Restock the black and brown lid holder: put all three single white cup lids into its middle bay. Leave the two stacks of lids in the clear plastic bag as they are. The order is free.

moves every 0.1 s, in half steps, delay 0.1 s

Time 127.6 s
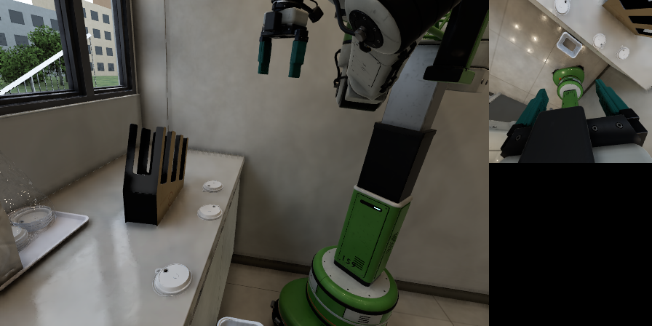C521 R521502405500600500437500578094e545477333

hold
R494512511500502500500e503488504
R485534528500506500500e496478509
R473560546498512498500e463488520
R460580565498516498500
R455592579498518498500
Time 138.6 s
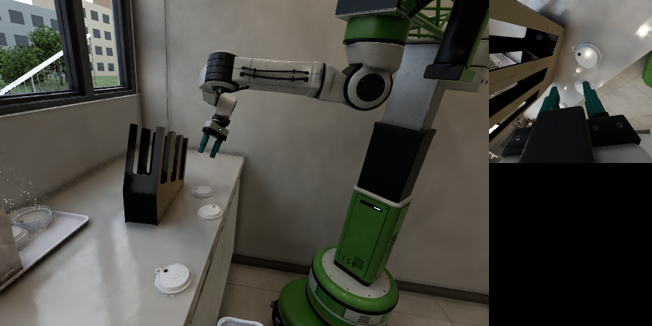C521 R467586482472586457577546543047e486504431

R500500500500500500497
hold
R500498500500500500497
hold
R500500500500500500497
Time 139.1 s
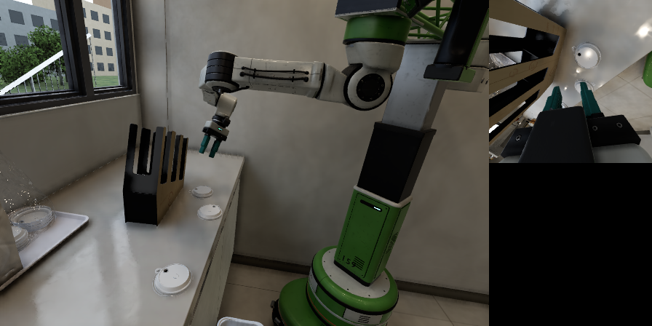C521 R467586482472586457577547543038e486504431

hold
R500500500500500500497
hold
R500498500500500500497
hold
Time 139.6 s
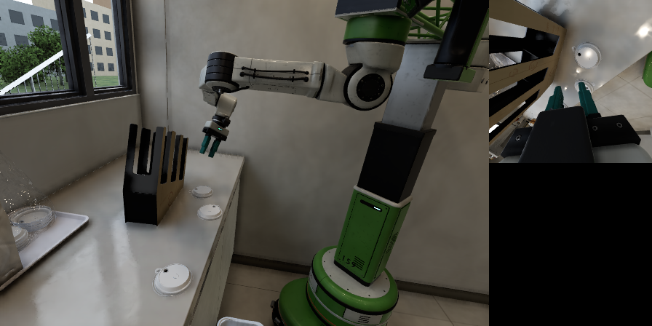C521 R467586482472586457577547543032e486504431

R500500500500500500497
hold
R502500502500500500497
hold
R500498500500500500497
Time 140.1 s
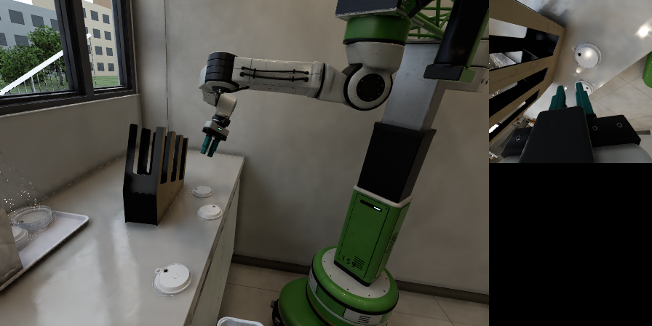C521 R467586482472586457577547543023e486504431

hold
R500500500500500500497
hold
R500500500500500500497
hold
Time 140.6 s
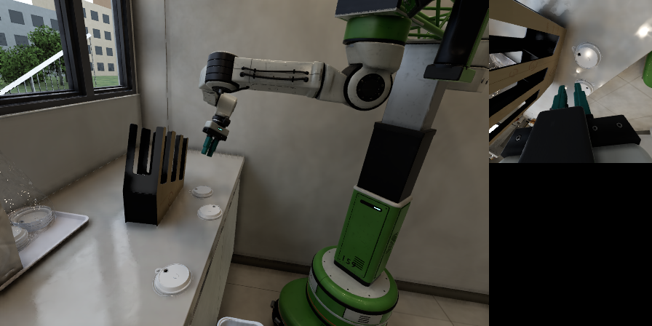C521 R467586482472586457577547543017e486504431

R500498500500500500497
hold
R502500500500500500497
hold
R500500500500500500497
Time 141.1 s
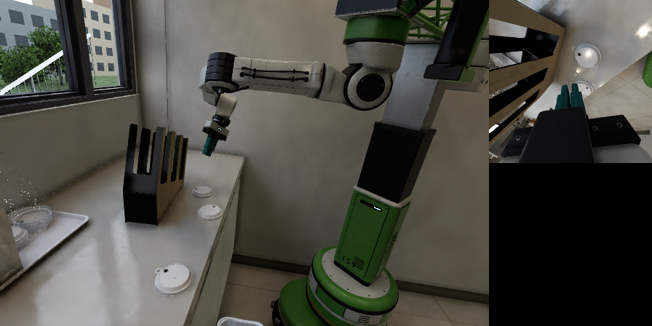C521 R467586482472586457577547543007e486504431

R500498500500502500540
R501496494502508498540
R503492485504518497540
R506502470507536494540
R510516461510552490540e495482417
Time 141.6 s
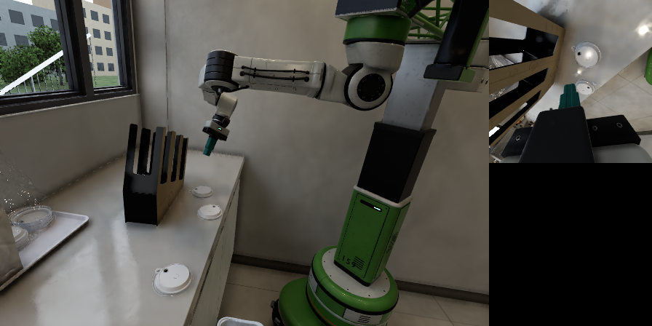C521 R468586481470587460580545539000e485503428

R511528453510562488540e499486404
R512532451509568486540e504490399
R512532451509572484540e510494392
R513530452509572482540e516498397
R515532452504570481540e520500406
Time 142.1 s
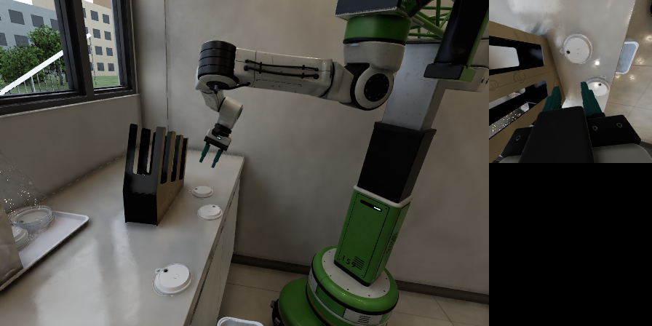C521 R470592469465593487594534492045e485500404

R520536449502570481540e522504416
R523546442500570480500
R522550436498572480500
R523558432496572480500e524516440
R522556430494570483500e521514451
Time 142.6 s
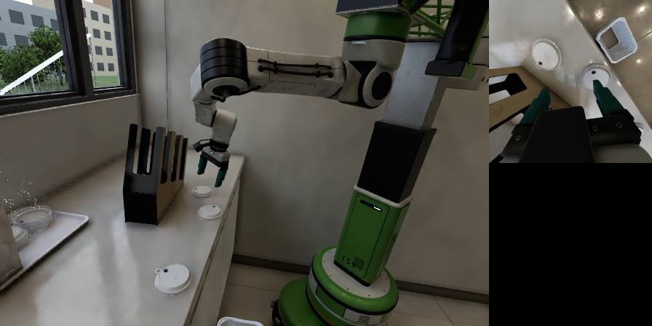C521 R475603455481598505575518436090e491502382

R518558437495562485500e519524461
R512560449495552487500e515536472
R506554468498532490500e508536488
R502544487499514496500
R500524498
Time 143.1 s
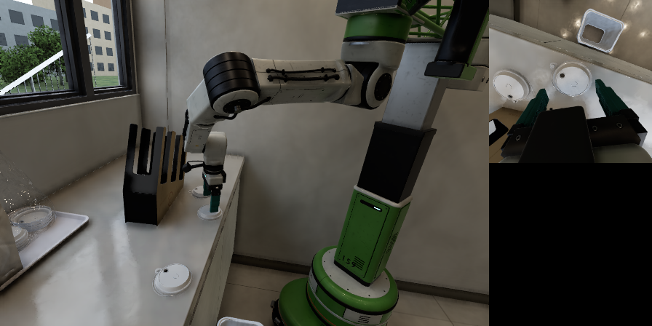C521 R479618440497600507537508407094e495509373

R500508500
hold
R500500500
hold
R502500500
R504504499
R504508499
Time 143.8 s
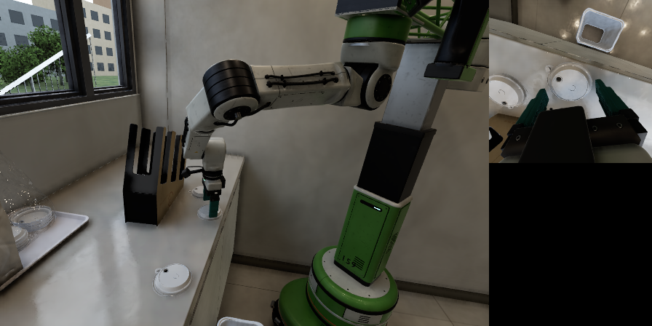C521 R479622440497600507535508407094e495511373

R504510499
R502510500500502500500e507520493
R500510500e508526490
R500510500e509526492
R500512502
